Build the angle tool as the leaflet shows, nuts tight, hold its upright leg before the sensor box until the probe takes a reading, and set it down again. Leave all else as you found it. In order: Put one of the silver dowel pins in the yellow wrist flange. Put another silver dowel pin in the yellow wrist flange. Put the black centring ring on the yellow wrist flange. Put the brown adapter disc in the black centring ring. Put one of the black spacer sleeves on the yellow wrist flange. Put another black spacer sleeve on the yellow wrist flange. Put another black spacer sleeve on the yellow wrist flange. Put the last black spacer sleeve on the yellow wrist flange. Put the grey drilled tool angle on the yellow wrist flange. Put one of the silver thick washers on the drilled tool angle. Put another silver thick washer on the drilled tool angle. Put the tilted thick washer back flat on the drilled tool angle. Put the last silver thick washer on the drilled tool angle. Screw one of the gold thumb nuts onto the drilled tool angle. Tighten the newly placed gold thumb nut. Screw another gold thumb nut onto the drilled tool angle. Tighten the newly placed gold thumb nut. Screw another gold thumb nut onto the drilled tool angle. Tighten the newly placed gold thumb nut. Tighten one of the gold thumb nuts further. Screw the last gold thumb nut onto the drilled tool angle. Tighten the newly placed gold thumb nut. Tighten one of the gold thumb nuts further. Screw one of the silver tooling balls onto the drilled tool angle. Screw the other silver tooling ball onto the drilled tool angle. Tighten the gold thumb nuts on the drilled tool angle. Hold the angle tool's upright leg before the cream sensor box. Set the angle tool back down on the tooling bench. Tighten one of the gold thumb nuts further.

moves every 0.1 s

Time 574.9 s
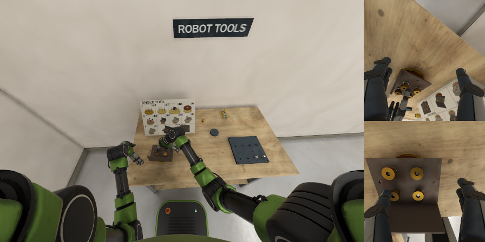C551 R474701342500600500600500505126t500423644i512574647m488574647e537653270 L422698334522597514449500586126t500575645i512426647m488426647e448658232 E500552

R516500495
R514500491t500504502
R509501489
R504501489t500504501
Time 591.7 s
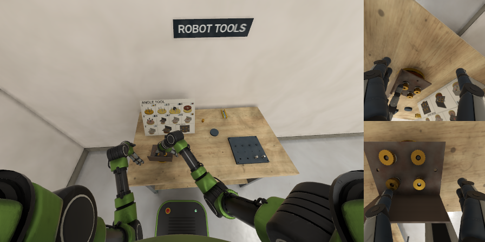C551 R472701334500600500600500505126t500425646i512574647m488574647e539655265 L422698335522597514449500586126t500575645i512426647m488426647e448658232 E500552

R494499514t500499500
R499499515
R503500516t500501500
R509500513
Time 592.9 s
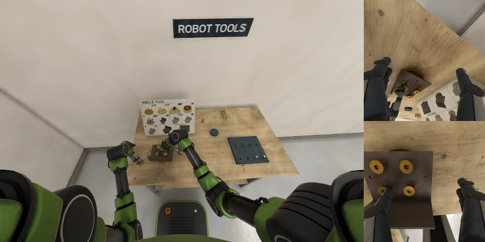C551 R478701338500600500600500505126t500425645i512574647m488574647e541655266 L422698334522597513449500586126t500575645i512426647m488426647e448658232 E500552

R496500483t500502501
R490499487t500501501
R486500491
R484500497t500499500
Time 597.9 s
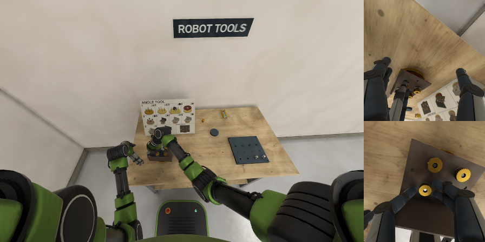C551 R455703337501600500593499537033t500474646i512524647m488524647e526648277 L422698334522597513449500586126t500575645i512426647m488426647e448658232 E500552

R501501499
hold
hold
Rt500505500i500496500m500496500
Ri500495500m500495500
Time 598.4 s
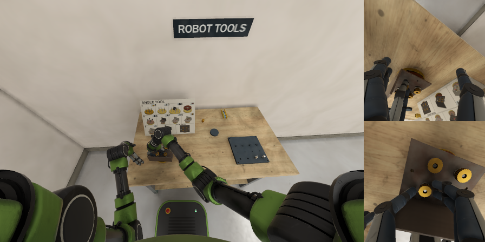C551 R455703337501600500593500537029t500477646i512523647m488523647e526648277 L422698334522597514449500586126t500575645i512426647m488426647e448658232 E500552

R501500499t500506500i500495500m500495500
Rt500506500i500495500m500495500
Rt500506500i500495500m500495500
Rt500501500i500495500m500495500
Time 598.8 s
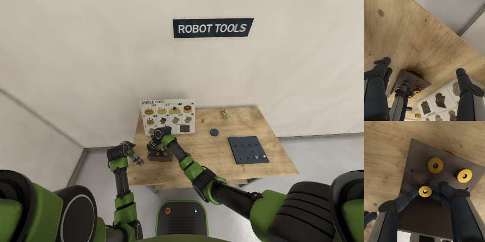C551 R455704337501600500593500537019t500482646i512517647m488518647e526648277 L422698334522597514449500586126t500575645i512426647m488426647e448658232 E500552

R501499499500501501500i500498500m500499500
R501499499500504501500t500505498i500497499m500497499
R500499499500509500500t500509497i500496498m500495498
R500499499500516500500t500511496i500494497m500493497
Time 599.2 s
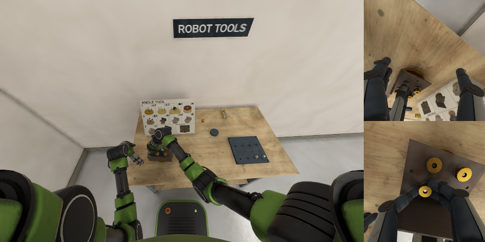C551 R455704337500600500595500532017t500482646i512516647m488517647e527648277 L422698334522597513449500586126t500575645i512426647m488426647e448658232 E500552

R500499500500523500500m500493497
R501499500501530500500i500493498
R501499500501534500500m500492498
R501499501501534500500
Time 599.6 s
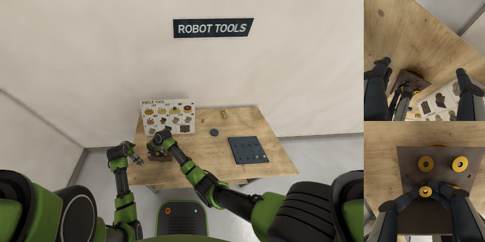C551 R455704337501600500600499501017t500483645i512516647m488517647e529650273 L422698334522597514449500586126t500575645i512426647m488426647e448658232 E500552

R501498501500532501500
R501499501500526501500
R501498500501519501500
R501499500501512500500
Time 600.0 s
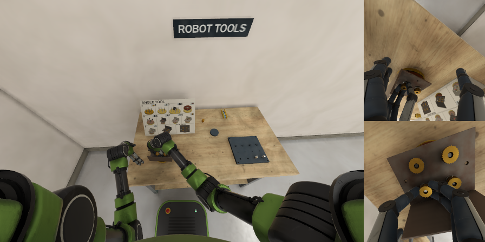C551 R455704338500600499597500474017t500483645i512516647m488518647e530652270 L422698335522597514449500586126t500575645i512426647m488426647e448658232 E500552

hold
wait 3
Rt500507498i500495498m500494498
R501498500t500502499i500498499m500498499
R501498499t500499500i500501500m500501500
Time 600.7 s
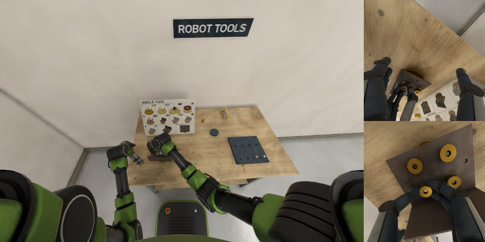C551 R455704338500600500595500470017t500483645i512517647m488518647e531652269 L422698335522597514449500586126t500575645i512426647m488426647e448658232 E500552

Rt500498500i500502500m500502500
Rt500497500i500503500m500503500
Rt500496500i500504500m500504500
Rt500494500i500506500m500505500
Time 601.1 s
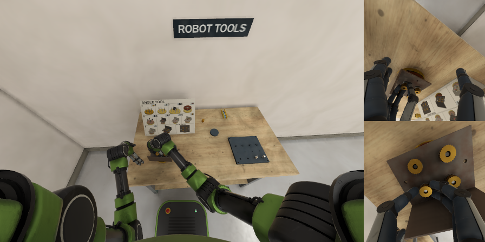C551 R455703338500600500596500470024t500479646i512520647m488521647e531652269 L422698334522597513449500586126t500575645i512426647m488426647e448658232 E500552

Rm500503500
Rm500501499
Ri500501500
R501499499500499500500
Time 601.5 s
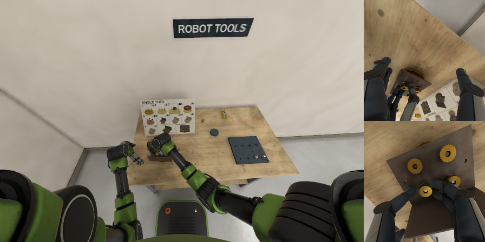C551 R455703338500600500596500471032t500475646i512524647m488524646e531652269 L422698334522597513449500586126t500575645i512426647m488426647e448658232 E500552

R501500499500494500500
R502500499500488500500
R502499499500477500500
R501498498500469500500
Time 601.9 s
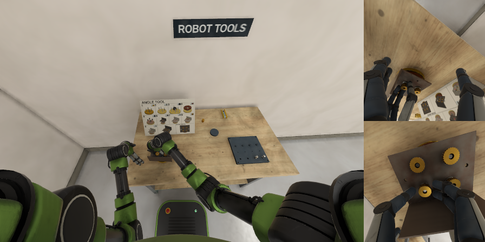C551 R455703338501600500599499485032t500475646i512524647m488524646e530652270 L422698334522597514449500586126t500575645i512426647m488426647e448658232 E500552

R500498498500462500500
R500499498500461501500
R500499498500466501500
R500499499499473501500
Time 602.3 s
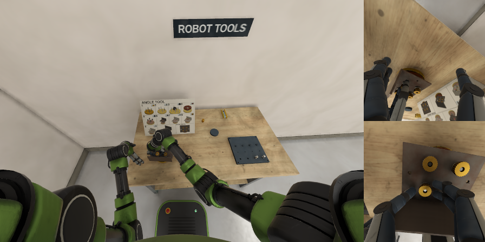C551 R455703337500600501598500521032t500475646i512524647m488524646e528649274 L422698334522597513449500586126t500575645i512426647m488426647e448658232 E500552

hold
R501499499499492500500
R501499499500497500500
hold
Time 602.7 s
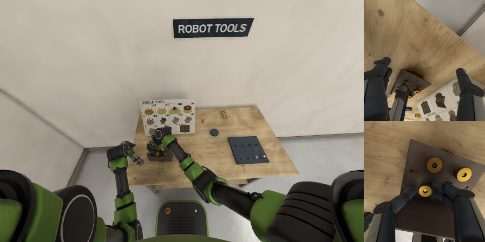C551 R455703337500600500594500535032t500475646i512524647m488524646e527648277 L422698334522597513449500586126t500575645i512426647m488426647e448658232 E500552

hold
hold
Rt500505500i500494500m500496500
hold
Rt500505500i500494500m500496500
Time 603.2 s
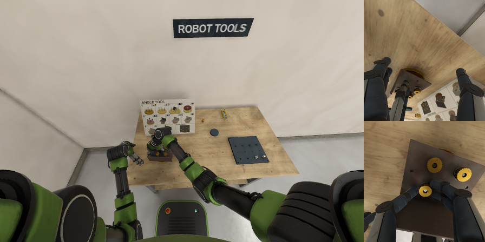C551 R455703337500600500594500535024t500479646i512519647m488521646e527648277 L422698334522597513449500586126t500575645i512426647m488426647e448658232 E500552

Rt500505500i500494500m500496500
Rt500505500i500494500m500496500
Rt500505500i500499500m500496500
R501499499500502500500t500501499i500498499m500499500
R502499499500506500500t500504498i500495498m500498499
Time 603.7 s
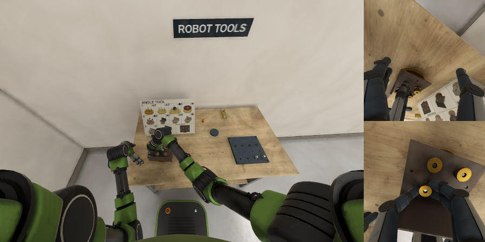C551 R455703337500600500594500535019t500482646i512517647m488518647e527648277 L422698334522597514449500586126t500575645i512426647m488426647e448658232 E500552

R502499499500512500500t500508497i500492497m500495498
R501499499500518500500t500507498i500493498m500496499
R501499499500525500500i500494498
R501499500500531500500t500508497
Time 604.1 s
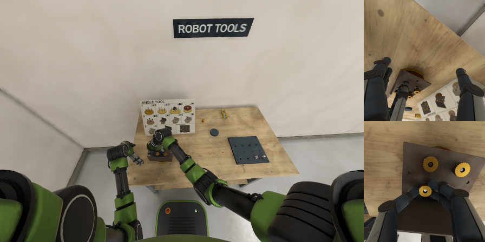C551 R455703337500600500598500519018t500482645i512516647m488517646e528649274 L422698334522597513449500586126t500575645i512426647m488426647e448658232 E500552

R502499500501534500500i500493498m500496498
R501499500501533500500m500495498
R501499500501528500500t500509497i500492497
R501499500500522501500
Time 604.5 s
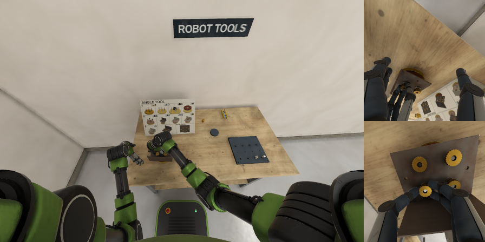C551 R455703337501600500599499487017t500482645i512516647m488517646e530651270 L422698334522597513449500586126t500575645i512426647m488426647e448658232 E500552

R501499500500515501500
hold
hold
hold
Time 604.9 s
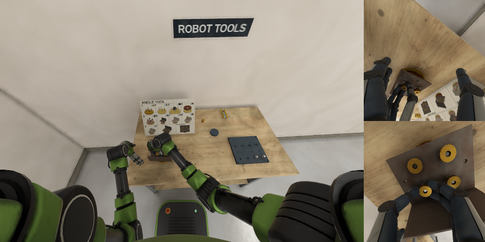C551 R455703338500600499596500471017t500482645i512516647m488517646e531652269 L422698334522597513449500586126t500575645i512426647m488426647e448658232 E500552

hold
Rt500507498i500495499m500496499
Rt500502499i500498499m500499499
Rt500499500i500501500m500501500
Rt500498500i500502500m500502500
Rt500497500i500503500m500503500
Rt500496500i500504500m500504500
Rt500495500i500506500m500505500
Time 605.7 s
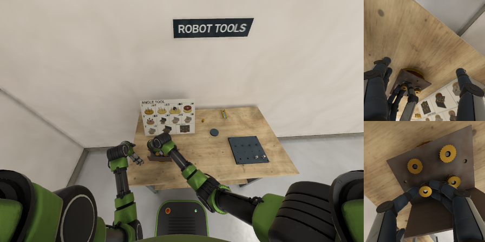C551 R455703338500600500596500471024t500479645i512519647m488521646e531652269 L422698334522597513449500586126t500575645i512426647m488426647e448658232 E500552

Rm500503500
hold
hold
hold
R501499499500495500500
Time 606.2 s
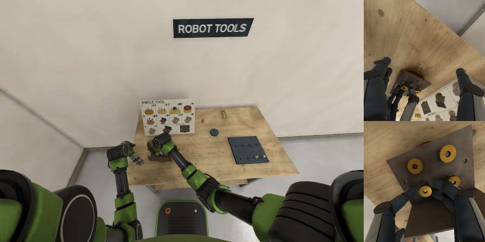C551 R455703338500600500596500471031t500475646i512524647m488524646e531652269 L422698334522597513449500586126t500575645i512426647m488426647e448658232 E500552

R501499499500488500500
R501500498500477500500
R501500498500468500500
R501500498500462500500
